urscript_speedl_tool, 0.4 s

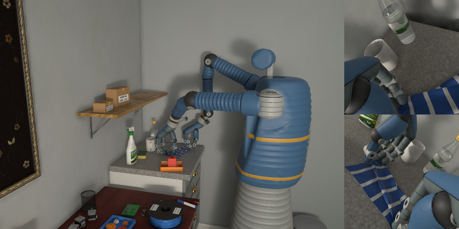R 159 741 2173, 5 100 -1, -98 5 17, 0, tips 25 64 199, 38 79 199, 7 77 198, -22 81 193. L -24 730 2045, 16 97 -17, 81 -22 -54, 51, tips 27 -35 197, 37 -110 199, 7 -113 199, -21 -113 193. Camera 1637, 0 21 98, 100 0 0

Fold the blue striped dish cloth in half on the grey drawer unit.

speedl(in_tool([0.000, 0.000, 0.000, 0.00, 0.00, 0.00]), a=5) # right
rq_move(254) # right
set_thumb([0.000, 0.000, 0.000]) # right
set_index([0.000, 0.000, 0.000]) # right
set_middle([0.000, 0.000, 0.000]) # right
set_ring([0.000, 0.000, 0.000]) # right
speedl(in_tool([0.000, 0.001, 0.000, 0.00, 0.00, 0.00]), a=5) # left
rq_move(176) # left
set_thumb([-0.004, 0.020, 0.006]) # left
set_index([0.000, -0.016, 0.005]) # left
set_middle([0.000, -0.004, 0.004]) # left
set_ring([-0.002, 0.005, 0.000]) # left
